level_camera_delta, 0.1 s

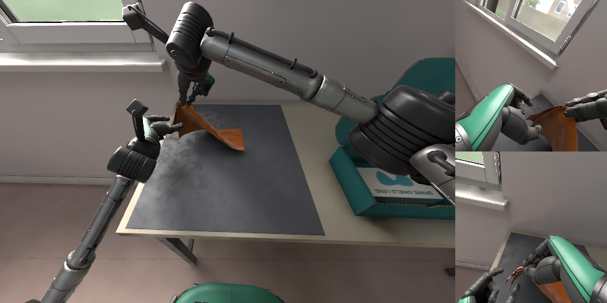R -123 231 410, -41 91 10, 25 0 97, 0, tips 15 38 125, 25 47 125, 2 46 125, -10 43 56, -22 42 51. L -173 300 395, 48 40 78, 85 1 -53, 28, tips 15 -17 124, 15 -77 126, 7 -43 75, -10 -40 67, -22 -38 60. Base. Head 3 34. Camera 394, -1 74 67, 100 1 0

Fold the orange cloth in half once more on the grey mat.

R500500500t502524491i496491496m502490494r500500500l500500500 L507505509500500500501t500500500i500500500m500500500r500500500l500500500 E501500
